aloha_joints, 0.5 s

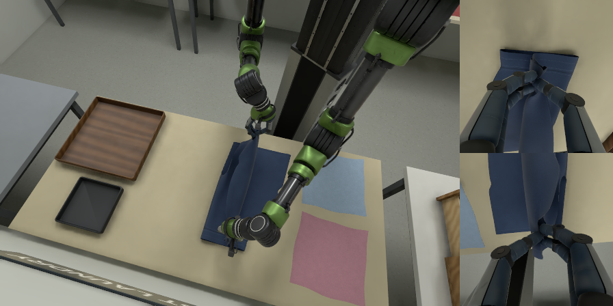R joints -42 -17 126 37 -93 104, 270 31 207, 13 7 -99, 54 -84 1, 0, tips 0 1 141, 12 13 144, -12 13 145. L joints 11 16 69 46 -71 102, 602 229 90, 6 -10 -99, 54 -84 12, 0, tips 0 5 143, 12 -8 145, -12 -9 146. Torso joints 779. Base. Camera 725 318 1016, -34 -32 -88, -73 68 3
[0.188, 0.276, 1.210, 0.797, -1.233, 1.774, 0.00, 0.000, 0.005, 0.143, 0.012, -0.008, 0.145, -0.012, -0.009, 0.146, -0.733, -0.293, 2.202, 0.649, -1.620, 1.812, 0.00, 0.000, 0.001, 0.141, 0.012, 0.013, 0.144, -0.012, 0.013, 0.145, 0.779, 0.000, 0.000, 0.000]

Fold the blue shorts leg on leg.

[0.338, 0.267, 1.046, 1.163, -1.252, 1.433, 0.00, 0.000, -0.018, 0.129, 0.012, 0.012, 0.135, -0.012, 0.011, 0.136, -0.939, -0.239, 2.065, 0.508, -1.501, 1.958, 0.00, 0.000, 0.019, 0.129, 0.012, 0.000, 0.139, -0.012, -0.004, 0.137, 0.780, 0.000, 0.000, 0.000]
